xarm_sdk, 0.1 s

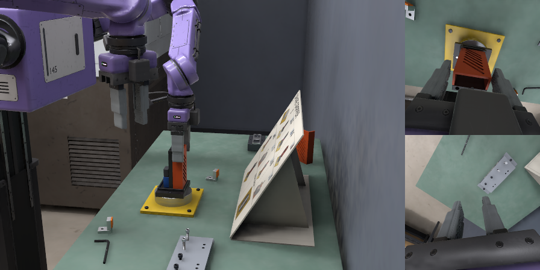R 461 -331 332, 0 0 -100, 54 84 0, 34. L 442 11 146, 0 0 -100, 12 -99 0, 72. Base. Camera 838 -1147 593, -27 91 -31, 96 28 0
right.set_servo_cartesian([460.8, -330.7, 332.1, 179.9, 0.0, 147.0])
right.set_gripper_position(306)
left.set_servo_cartesian([441.7, 10.5, 146.2, -179.9, 0.3, 7.1])
left.set_gripper_position(652)
base.move(0.0, 0.0, 0.0)

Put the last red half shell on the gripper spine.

right.set_servo_cartesian([461.0, -330.8, 331.9, 179.9, 0.0, 147.0])
left.set_servo_cartesian([441.4, 10.7, 162.5, -179.9, 0.3, 7.1])
base.move(0.1, 0.0, 0.0)
